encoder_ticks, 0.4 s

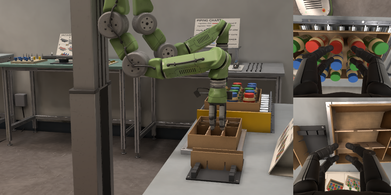R joints 2 -15 33 82 138 124 51, 434 -202 47, 1 2 -100, 10 100 3, 17, tips 18 -16 147, 18 17 147, -18 16 146, -18 -16 146. L joints 24 2 22 93 111 158 -9, 442 360 136, 0 0 -100, 11 99 0, 44, tips 18 30 147, 18 -30 147, -18 -30 147, -18 30 147. Torso joints 846. Base. Camera 454 -1881 474, -17 97 -19, 99 17 -1
2069,1876,2426,2983,3624,3454,2627,17,18,-16,147,18,17,147,-18,16,146,-18,-16,146,2325,2065,2302,3104,3313,3849,1942,44,18,30,147,18,-30,147,-18,-30,147,-18,30,147,846,0,0,2048

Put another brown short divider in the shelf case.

2239,1915,2427,2928,3620,3440,2464,18,19,-17,147,18,16,147,-18,17,146,-18,-16,146,2324,2065,2302,3104,3312,3849,1942,44,18,30,146,18,-30,147,-18,-30,147,-18,30,147,846,0,0,2048
